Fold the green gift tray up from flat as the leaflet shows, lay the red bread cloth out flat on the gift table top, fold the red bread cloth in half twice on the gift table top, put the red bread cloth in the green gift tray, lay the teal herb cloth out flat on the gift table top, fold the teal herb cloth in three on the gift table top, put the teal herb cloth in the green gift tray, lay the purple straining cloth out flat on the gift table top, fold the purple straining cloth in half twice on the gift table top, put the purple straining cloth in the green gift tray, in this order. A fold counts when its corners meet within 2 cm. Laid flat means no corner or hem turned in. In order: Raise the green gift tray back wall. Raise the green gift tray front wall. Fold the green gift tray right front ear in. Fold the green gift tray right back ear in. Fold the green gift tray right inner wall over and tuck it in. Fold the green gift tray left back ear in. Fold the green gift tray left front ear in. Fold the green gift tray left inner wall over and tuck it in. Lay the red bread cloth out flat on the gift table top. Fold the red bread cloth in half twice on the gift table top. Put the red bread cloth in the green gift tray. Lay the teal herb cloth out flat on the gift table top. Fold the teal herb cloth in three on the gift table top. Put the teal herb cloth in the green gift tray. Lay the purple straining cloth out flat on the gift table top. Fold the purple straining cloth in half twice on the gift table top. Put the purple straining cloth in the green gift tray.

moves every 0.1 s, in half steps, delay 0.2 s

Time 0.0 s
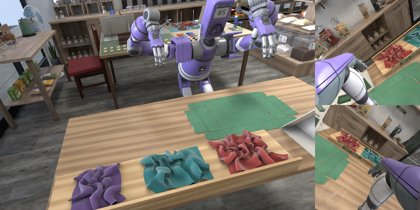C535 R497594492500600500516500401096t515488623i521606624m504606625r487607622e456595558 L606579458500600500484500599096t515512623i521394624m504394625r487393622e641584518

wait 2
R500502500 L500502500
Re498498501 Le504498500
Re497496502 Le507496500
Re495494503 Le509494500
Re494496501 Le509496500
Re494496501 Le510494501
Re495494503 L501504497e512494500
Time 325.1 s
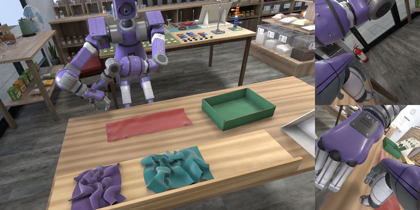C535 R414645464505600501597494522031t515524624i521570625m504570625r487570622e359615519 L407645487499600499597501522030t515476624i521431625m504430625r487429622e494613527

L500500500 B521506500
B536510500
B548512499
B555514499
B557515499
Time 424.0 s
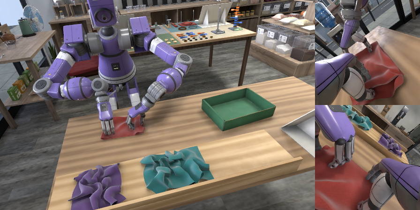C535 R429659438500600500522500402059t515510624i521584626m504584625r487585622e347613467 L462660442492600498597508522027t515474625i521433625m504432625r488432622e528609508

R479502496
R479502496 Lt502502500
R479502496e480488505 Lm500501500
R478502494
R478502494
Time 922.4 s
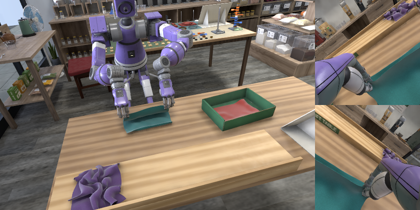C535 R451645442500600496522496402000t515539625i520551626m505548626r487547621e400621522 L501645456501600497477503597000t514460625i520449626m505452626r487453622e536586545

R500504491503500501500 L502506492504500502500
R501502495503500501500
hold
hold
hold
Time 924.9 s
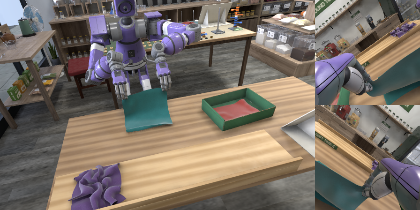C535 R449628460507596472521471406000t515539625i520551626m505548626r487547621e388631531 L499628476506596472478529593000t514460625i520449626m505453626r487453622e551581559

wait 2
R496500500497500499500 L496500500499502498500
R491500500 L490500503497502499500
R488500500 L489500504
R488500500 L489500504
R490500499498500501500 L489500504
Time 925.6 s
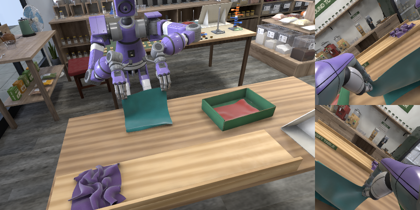C535 R448628460507595471521470407000t515539625i520551626m505548626r487547621e387631531 L498628476507596471479529593000t514460625i520449626m505453626r487453622e550581559

R490500499 L490502503497500499500
L494502501
hold
hold
hold
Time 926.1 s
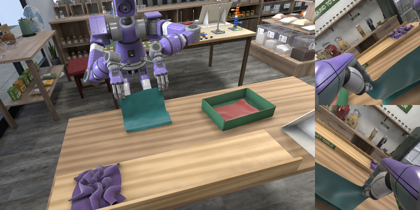C535 R446628460506595470521470407000t515539625i520550626m505548626r487547621e385631532 L496628477507595470479531593000t514460625i520449626m505453626r487453622e549582558

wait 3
R499510503502500499500 L502508499503500501500
R499520505503500501500 L502518499
R499524505503500501500 L501524497505500501500e497502495
R499524505505500501500 L502522496505500501500
R500522500507500500500 L504520491505500501500
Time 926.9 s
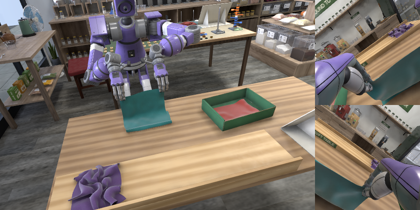C535 R446630461506596472521471407000t515539625i520551626m505548626r487547621e385632533 L496631477506596472479529593000t514460625i520449626m505453626r487453622e549582558

R502520492507500500500 L506518483505500501500
R504520486505500501500 L505520481507500500500
R504518486505498501500 L506520483507500500500
R504516484508500502500 L505516481505500501500
R505512481508500502500 L506512478506500503500
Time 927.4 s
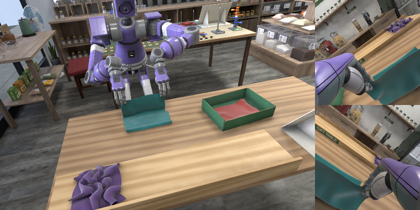C535 R446636460505597477521476405000t515539625i520551626m505548626r487547621e386633533 L497637473505597478479523595000t514460625i520449626m505453626r487453622e548583556

R504510479508500502500 L505510476508500502500
R502512480507500500500 L504510479508500502500
R504512479505500501500 L506510478507500500500
R504512479505500501500 L506510478505500501500
R505512476508500502500 L505512476508500502500e485494486
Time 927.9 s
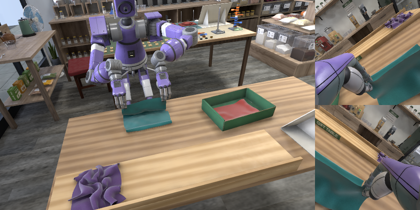C535 R447640455504599484522484404000t515539625i520551626m505548626r487547621e389631530 L498640468504599484478516596000t514460625i520449626m505452626r487453622e545584553

R504512475508500502500e513478483 L506512478508500502500
R506512474508500502500 L508512477508500502500
R505510476508500502500 L506512478508500502500
R506512474510500501500 L506514478510500501500
R507512475508500502500 L506510478508500502500
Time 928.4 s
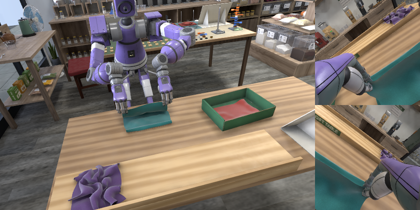C535 R449643449502600492522492403000t515539625i520551626m505548626r487547621e393626526 L500643462502600492478508597000t514460625i520449626m505452626r487453622e540584549

R503510482505500501500 L504508484506500503500
R503506489505500501500 L503506489505500501500
R502504492 L500506493504500500500
R502504492504500500500 L502506492504500500500
hold
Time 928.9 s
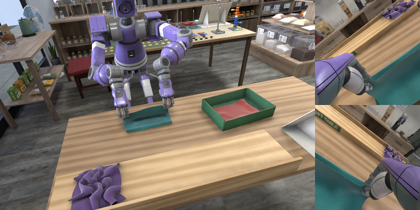C535 R450646444500600499522499402000t515539625i520551626m505548626r487547621e398622523 L501646458500600499478501598000t514460625i520449626m505452626r487453622e536585546

R499500498
hold
hold
hold
R501506495503500501500 L501506495503500501500
R502512492505500501500 L503510489505500501500
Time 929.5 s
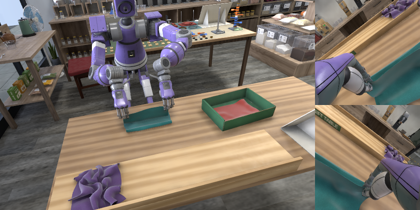C535 R450646443501600500522500402000t515539625i520551626m505548626r487547621e399621522 L501646457500600500478500598000t514460625i520449626m505452626r487453622e534585545

R503512489508500502500 L504514486508500502500
R504512491508500502500 L504514486508500502500
R503512489506500503500 L504512486508500502500
R503514489506500503500 L504512486505500501500
R503512489507500500500 L504514486505500501500
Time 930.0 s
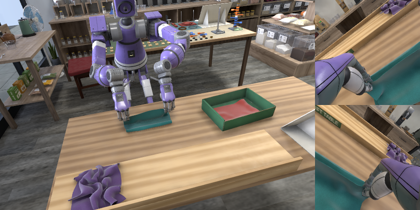C535 R451648442499600505522505403000t515539625i520551626m505548626r487547621e402618521 L501649455499600505478495597000t514460625i520449626m505452626r487453622e531586542

R502514492507500500500 L505514488505500501500
R502514492505500501500 L504514491505500501500
R504512491505500501500 L503514489505500501500
R503512489505500501500 L505512488507500500500
R501510490505500501500 L503512489
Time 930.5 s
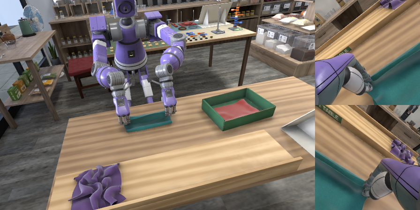C535 R451652439498599512522512403000t515539625i520551626m505548626r487547621e406614519 L502653452497599512478488597000t514460625i520448626m505452626r487453622e525589540

R501508495 L503508494503500501500
hold
hold
hold
hold
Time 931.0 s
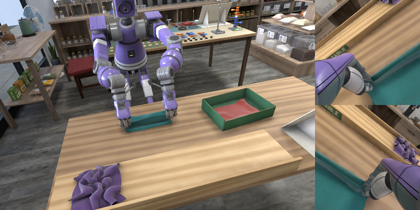C535 R452655438497599516522516404000t515539625i520551626m505548626r487547621e410609517 L503655450496599516478484596000t514460625i520448626m505452626r487453622e519590537

R500500493503500501500 L502500496502500499500
R502500487505500501500 L502500492505500501500
R504500484505500501500 L501500490507500500500
R504500486505500501500 L502500492507500500500
L501500495
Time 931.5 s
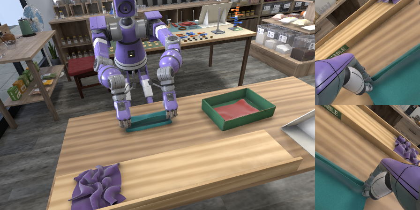C535 R452655436496598518522518404000t515539625i520551626m505548626r487547621e412606516 L503655449496598517479482596000t514460625i520448626m505452626r487453622e517591536

hold
R500502500500500500500
hold
hold
hold
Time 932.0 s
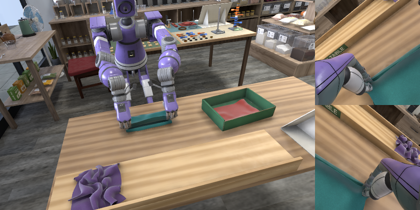C535 R453655435496598521521521405000t515539625i520551626m505548626r487547621e417599515 L503655448496598520479479595000t514460625i520448626m505452626r487453622e511591535

hold
R500498496496500500500t502518493i500489495m499495497r500501500 L501498497496500500500t503483493i500513495m499505496
R499498494492500498500t501512496i500494497m499498498r500503500 L503498494493500500500t502489496i500507497m499501497r500497500
R500498493489500497500t500499499i501507501m499508500r500509500 L504498491490500499500t501502499i500496499m499491499r500489501
R500500493489500497500t500501500i500502500m500505500r500506500 L502498492489500497500t501500500i498498500m500495500r500494500
R500498493490500499500t500494500i500506499m501510500r500509501 L503498494489500497500t501507500i499493499m501490500r500491500
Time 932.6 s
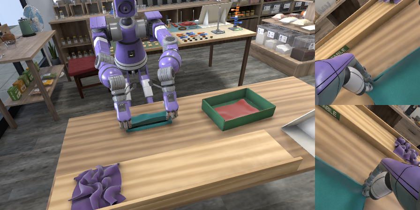C535 R453654434497599517522517404000t515540625i521552626m504549625r487549621e416601516 L504655447496598517478483596000t514460624i522448626m504451625r487451622e513591535

R501498495492500498500t500497500i500502499m501503500r500503501 L502498492489500497500t500505501i499495500m501496500r500497499
R501498495491500496500t500492500i500507500m500507500r500507500 L502498492490500499500t500509500i500491500m500492500r500492500
R500496493489500497500t500498500i500502500m500501500r500502500 L500496493490500499500t500502500i500497500m500498500r500497500
R500486493490500499500t500493500i500506500m500506500r500507500 L500486496492500498500t500506500i501494500m500493500r500493500
R501476497493500500500t500498500i500502500m500502500r500502500 L501476497492500498500t500502500i500498500m500498500r500498500
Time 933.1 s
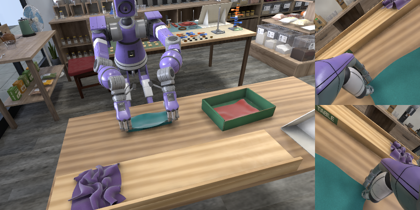C535 R453654432499600507522507403010t515535624i521559625m504559625r487559622e412607517 L505654444498600507478493597013t515467624i521439625m504440625r487439622e517591537

R502470499494500497500t500493500i500507500m500507500r500507500 L501470497493500500500t500508500i500493500m500493500r500493500e518478503
R499470503495500499500t500498500i500502500m500502500r500502500 L499472503495500499500t500502500i500498500m500498500r500498500
R495474528497500499500t500493500i500507500m500507500r500507500 L492472526t500507500i500494500m500493500r500493500
R495478556t500498500i500502500m500502500r500501500 L484478553t500502500i500498500m500498500r500498500
R492480571t500493500i500507500m500507500r500506500 L481478564t500507500i500494500m500494500r500493500
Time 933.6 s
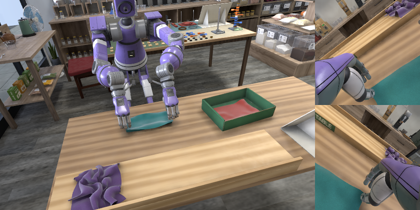C535 R453648431500600501522501402021t515529624i521565625m504565625r487566622e409610517 L505648443500600501478499598025t515473624i521433625m504433625r487433622e522587538

R490478575503500501500t500498500i500501500m500501500r500501500e458538519 L479478567503500501500t500502500i500498500m500498500r500498500
R490478575t500494500i500506500m500506500r500506500e462530517 L476478567t500505500i500495500m500496500r500496500
R491480569 L477480561i500497500
R495490544 L485488538503500501500m500498500
R499496514m500501500
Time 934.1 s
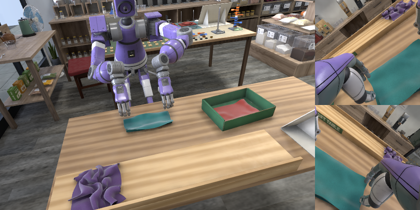C535 R451642448500600500522500402033t515523624i521571625m504571625r487571622e398621522 L500642459500600501478500598035t515478624i521428625m504428625r487427622e536582545

hold
R502502499503500501500 L500502500
hold
hold
hold
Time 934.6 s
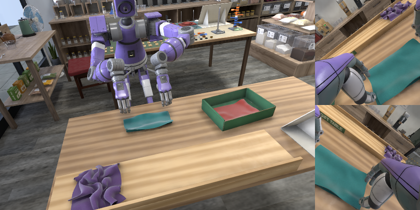C535 R451640454500600502522502402040t515520624i521574625m504574625r487574622e396623524 L498641464500600502478498597040t515481624i521425625m504426625r487426622e538581547

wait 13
R498522508503500501500 L496522509504500502500
R496546516507500500500 L492544518508500502500e499512498
R495558519510500501500 L490554522508500502500e497516499
R496554516508498502500 L490550522508500502500
R496540509 L494538513
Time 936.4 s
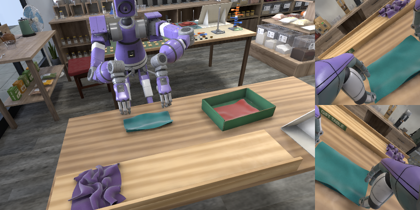C535 R450644455499600503522503402040t515520624i521574625m504574625r487574622e395626525 L497644466499600504478496597040t515481624i521425625m504426625r487426622e538583547

R499534505503500501500 L499534505503500501500
R500524500 L500526500
R500524500 L500524500
R498524501 L500524500
R499522505 L500522504
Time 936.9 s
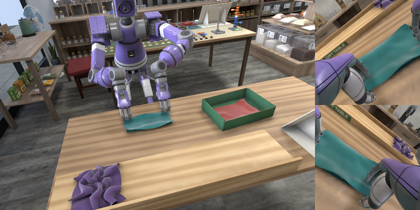C535 R450656458498600509522509403040t515520624i521574625m504574625r487574622e395629528 L495656469498600509478491597040t515481624i521425625m504426625r487426622e537587547

R496514521498500501500 L496514521
R491506540497500499500 L491506540497500499500
R488504551 L489504550e523496517
R489504553500500500500 L489504550i500501500e521494516
R488504551498500501500 L490504547500500500500e519500517
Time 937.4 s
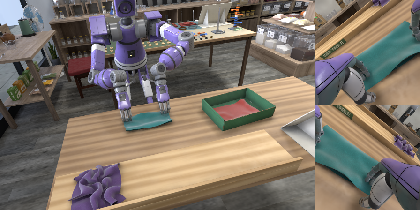C535 R449660461498600507522507403040t515520624i521575625m504574625r487574622e392633532 L495659472498600508478492597040t515481624i521425625m504426625r487426622e539590549

R488504551i499499500 L488506548497500499500e519502517
R487504554500500500500 L488506551
R489504553499500498500 L488504551500500500500
R488504551 L489506553500500500500
R490506547497500499500e472512528 L489506550497500499500m500499500
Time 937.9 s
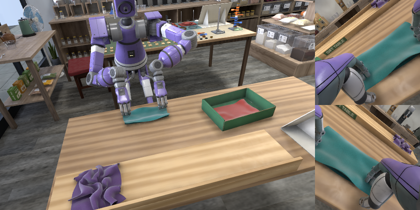C535 R445660476499600504522505403040t515520624i521574625m504574625r487574622e385639539 L491660486499600504478496597040t515481624i521425625m504426625r487426622e544589553

R490510538485500497500i501500500 L492510539486500496500
R492514530472500495500 L494514529473500493500
R493514525467500494500 L494514526466500492500m500500501
R495514524466500492500 L496516525466500492500e501534513
R496516521467500491500 L496516521466498492500e496532509
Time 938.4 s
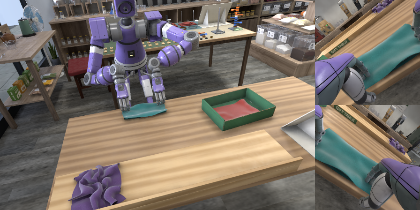C535 R443661486502600492522491403040t515520624i521574625m504575625r487575622e376644549 L489661496502600492478508597041t515481624i521425625m504425625r487426622e548593558

R495516519467500491500 L496516521467500491500m500503500e494538510
R497516518466500492500m500498500 L496516521468500493500e494542510
R497516518466500492500m500497500 L496516521467500494500m500505499e492542509
R497514518468500493500m500496500 L497514518467500494500
R496514516467500494500 L497514515466500492500m500505499
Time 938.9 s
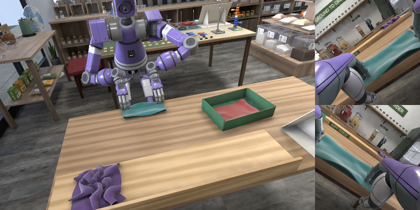C535 R442663490509591460520459411041t515520624i521574625m504577626r487575622e367648565 L488663500509591461480540589042t515481624i521426625m504423626r487426622e547602561

R497514515466500492500i499500500m500496499 L496516514466500492500m500505499
R498514513467500491500m500496499e497506552 L496514514468500493500
R499510510479500496500m500496499e499504531 L496510509481500495500
hold
hold
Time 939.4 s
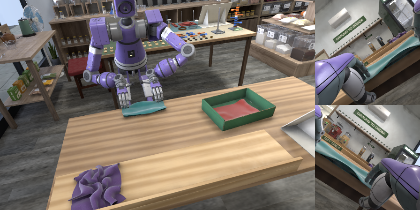C535 R441665493515574434516433428040t515520624i521574625m504575626r487575622e365650580 L488665503514574434483567572040t515481624i521426625m504425625r487426622e544613563

Rm500496499 L501504502500500500500
hold
Ri501500500
R500502500 L500502500
R499496498 L501496497
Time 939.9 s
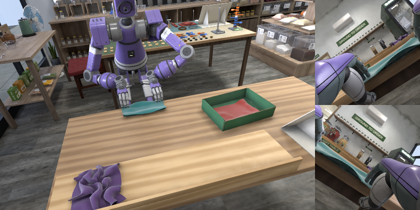C535 R441665493515572432516430430040t515520624i520574625m504575625r487575622e365650582 L487665504515572432484570570040t515481624i521425625m504425625r487426622e543615563

R501488497 L502488496m500504499e501488495
R500490493 L502490492
R501496490m500502500 L503496489m500499500
R500504493 L500504493m500497501
R501508497m500503501 L501506497
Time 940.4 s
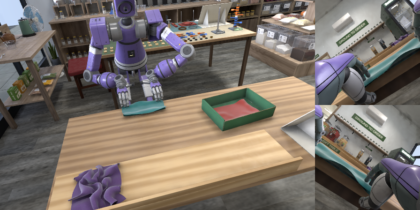C535 R442664493515572432516431430038t515520624i521574625m504571625r487575622e365650581 L488664503515572432484569570038t515481624i521426625m504429625r487426622e543613563

R500510500 L500508500
R501510502 L500508500m500499500
R500506504 L499506503
R499506505 L500504507
R499504505 L498502508
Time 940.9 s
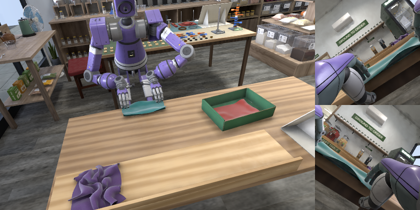C535 R442666492515572432516430430041t515519624i521575625m504575625r487575622e365650581 L488665502515572432484570570040t515481624i521426625m504426625r487426622e543614563

R500504507i499498500m500498499 L498502508
Rm500497499
hold
Ri500497500m500496499 Lm500502500
hold
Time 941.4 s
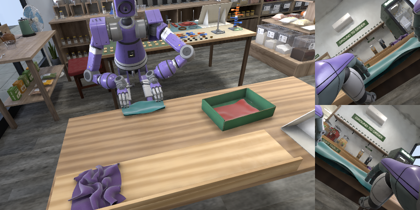C535 R441666493515572432516430430042t515520624i521576626m504576625r487575622e365650582 L487666503515572432484570570041t515481624i521425625m504424626r487426622e543614563

Li500502500
Ri500497499m500496499 Lm500503499
Ri500496499
hold
Rm501496500 Li500502500
R500502500
R501500495496500498500 L501498495496500500500
R502496487489500497500m500496500 L502496487490500499500
R503494485486500496500 L504494484486500496500
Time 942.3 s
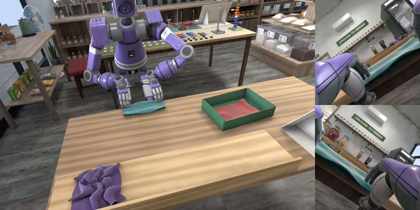C535 R441665493515571431516430431039t515520624i521574625m504574625r487575622e365650582 L487665503515571432484570570040t515481624i521426626m504425625r487426622e543614563

R504492486489500497500t500503500i500498500m500497500r500497500 L505492485486500496500t500497500i500503500m500502500r500503500
R502492492492500498500t501504500i500499501m500499500r500493500 L502492492m500500501r500507500
R501494497t501509499i500497500m500499500r500493500 L501492497t501492499i500505499m500501500
R501494502t500504500i500497500m500497500r500497500 L500492500t500496500i500504500m500504500r500503500
R501492502t500502500i500498500m500499500r500496500 L501494502t500496500i500505500m500505500r500504500
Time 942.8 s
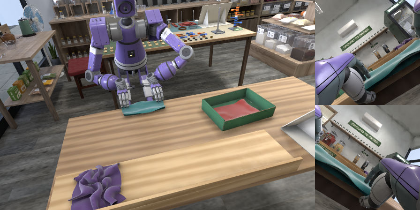C535 R442664490517564425514423438033t515522624i521571625m504570625r487570622e367651582 L488664500517565426486576563035t515479624i521429626m504428625r487430622e542615563

R499494503t500506498i500496499m500497499r500496500 L501494502t500498500m500504500r500504500
R498494501t500503500i500497500m500496500r500495500 L501494502t500497500i500505500m500505500r500506500
R498496501t500503500i500496500r500495500 L501494502t500497500i500505500m500505500r500505500
R500494500t500503501i500495501m500494501r500494500 L498494501t500494500i500505500m500505500r500506500
Rt500502500i500496500 L498494501t500491500i500505500m500505500
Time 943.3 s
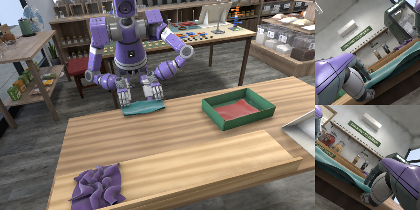C535 R442662490517564425514423438021t515529624i521566625m504565625r487564622e367651583 L489662501517565426486576563022t515473624i521436625m504434625r487437622e543615563

R500494500t500503500i500495500m500495500r501494500 Lt500496500i500505500m500505500r501506500
Rt500503500i500495500m500494500r500494500 L500496500t500497500i500505500m500505500r501506500
R498496501r500494500 L500496500t500497500i500506500m500505500r500506500
Rt500503500i500495500m500495500r500494500 Li500506500m500505500r500506500
Rt499504501i500494500m500494500r500494500 Lt500496500i500506499m500505500r500506500
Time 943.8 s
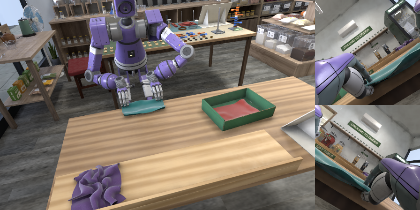C535 R442661490517564425514423438010t516533624i521559626m504558626r487555622e366651582 L488660501517565426486576563008t515466624i521444626m504442625r488446622e543614563

Ri500494500m500494500r500495499 Lt500496500i500507499m500505500r500505500
Rt500505500i500494499m500494499 Lt500494500m500505500
Rt500508499i500493498m500494499 Lt500493500m500506500
Rt500509499 Lt500494498i499504499m500502499
Rt501509498i500496499m500497498 Lt501485496i499509497m501505498
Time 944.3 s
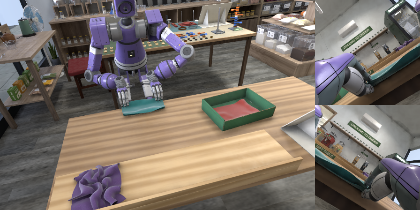C535 R442660490517564425514423438002t515535625i521553626m504551626r487548621e366651583 L488660501517565426486576563002t515465626i522448626m504448626r487453622e543614563

R502498499503500501500t501517494i499491497m500494496 L502498499t502479492i498514495m501507496
R501490495505500501500t502523491i498487495m500491495 L502490496505500501500t502477491i498515494m501508496
R502484492508500502500t502523491 L502484492508500502500
R502482492510500501500 L502482492510500501500
R502480492510500501500 L502480492510500501500
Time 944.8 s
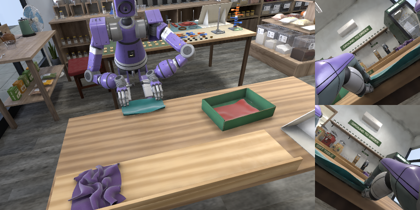C535 R442659490516566427515425436000t515537626i521552626m503551626r487547621e366651582 L489659500516566427485575565000t515463625i519448626m504450626r487453622e544613563

R501474490511500503500i500487495 L501474490511500503500
R502472487511500503500 L503472489511500503500
R504472486511500503500e501492461 L504472486511500503500
R503474489508500502500e500492463 L503476489508500502500
R501486495505500501500e501496481 L501486495505500501500
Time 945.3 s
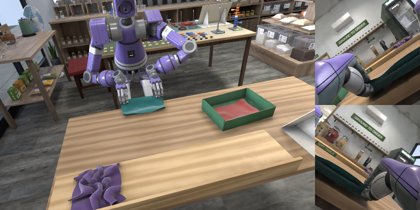C535 R443653487515573433516432429000t515536626i522551626m503551626r487547621e367650575 L489653498515573434484568572000t514463625i518448626m505450626r487453622e546608563

Re501500495
hold
hold
R499498498 L499498498
R502488487505500501500 L503488489504500500500
R503476477510500501500 L506476478510500501500
